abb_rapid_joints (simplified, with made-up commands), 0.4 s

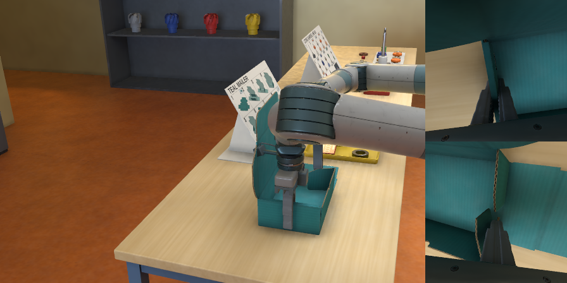R joints 79 39 -81 120 -89 81 -101, 490 -89 818, -9 27 -96, -1 -96 -27, 0. L joints 111 32 -124 118 96 -62 78, 526 158 803, 1 0 -100, -1 -100 0, 9. Torso joints 584. Base. Camera 282 1271 1511, 35 -86 -38, -93 -35 -5
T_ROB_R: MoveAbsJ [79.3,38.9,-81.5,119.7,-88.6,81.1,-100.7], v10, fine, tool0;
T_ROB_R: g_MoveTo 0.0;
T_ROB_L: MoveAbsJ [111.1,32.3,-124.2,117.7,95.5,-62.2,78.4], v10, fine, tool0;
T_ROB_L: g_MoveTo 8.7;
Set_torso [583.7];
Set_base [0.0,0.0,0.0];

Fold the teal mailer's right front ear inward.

T_ROB_R: MoveAbsJ [79.2,35.6,-81.7,118.1,-87.9,81.2,-99.4], v60, fine, tool0;
T_ROB_L: MoveAbsJ [110.7,32.2,-124.2,117.4,95.9,-62.2,77.7], v10, fine, tool0;
T_ROB_L: g_MoveTo 4.0;
Set_base [0.0,0.1,0.0];
